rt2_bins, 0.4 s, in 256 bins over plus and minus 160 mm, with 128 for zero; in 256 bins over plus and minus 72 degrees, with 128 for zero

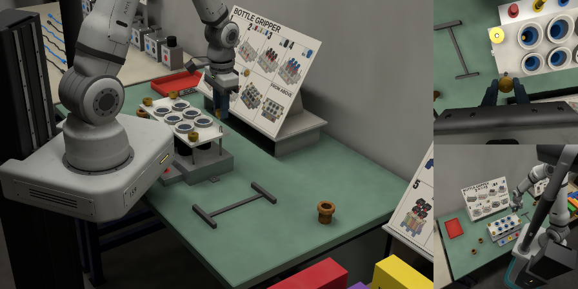R 225 352 1009, 0 0 -100, -76 64 0, 28. Base. Camera 755 -987 1731, -33 80 -50, 93 38 1

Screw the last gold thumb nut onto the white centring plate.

0 128 128 103 128 128 128 254 128 128 128
